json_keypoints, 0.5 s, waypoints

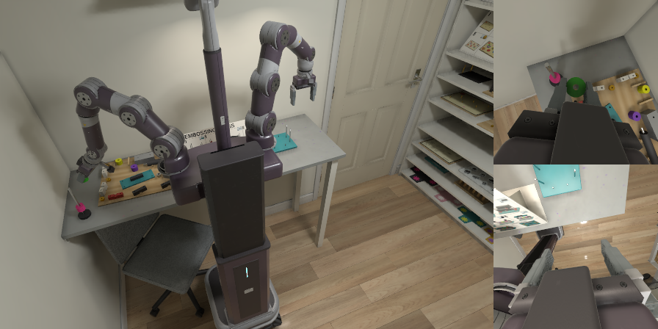R 230 -470 387, 0 0 -100, 0 -100 0, 94. L 305 595 204, 32 55 -77, 86 -50 0, 34. Base. Camera -912 182 1094, 73 -22 -65, -33 -94 -5
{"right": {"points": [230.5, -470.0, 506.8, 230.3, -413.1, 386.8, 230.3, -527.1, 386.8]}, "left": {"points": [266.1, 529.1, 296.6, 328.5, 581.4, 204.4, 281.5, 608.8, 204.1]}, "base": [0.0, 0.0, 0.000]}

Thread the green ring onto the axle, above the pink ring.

{"right": {"points": [230.0, -470.1, 506.9, 229.9, -413.1, 386.9, 229.9, -527.1, 386.9]}, "left": {"points": [228.1, 570.0, 335.3, 271.4, 634.7, 243.4, 253.0, 643.6, 243.3]}, "base": [-0.1, -0.1, 0.000]}
